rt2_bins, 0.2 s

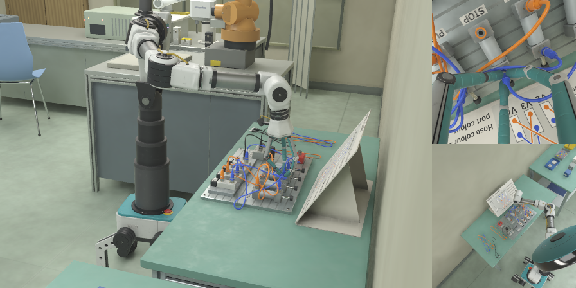R 621 -517 76, 13 9 -99, 89 44 15, 6, tips 0 -7 197, 9 5 199, -9 5 198. Base. Camera 684 -2142 787, -17 92 -36, 98 19 3

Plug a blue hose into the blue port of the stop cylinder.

0 128 128 125 130 129 128 229 128 129 128 127 128 128 129 128 128 128 128 128
